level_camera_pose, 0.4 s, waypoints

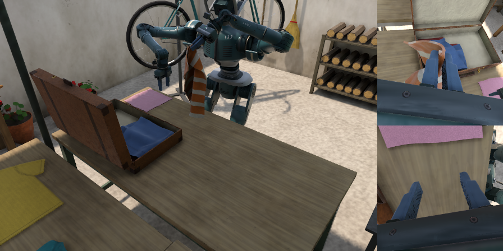R -173 867 1710, 0 100 -1, 57 1 82, 59. L 6 509 1405, -74 54 -40, -47 1 88, 8. Base. Camera 1013, -1 56 83, 100 2 0
R457717677500600499557501582059 L501627601426554460453501588008 B500500500

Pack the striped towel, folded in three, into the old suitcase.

R448715687500600499564501577059 L519630601416554499499501600007
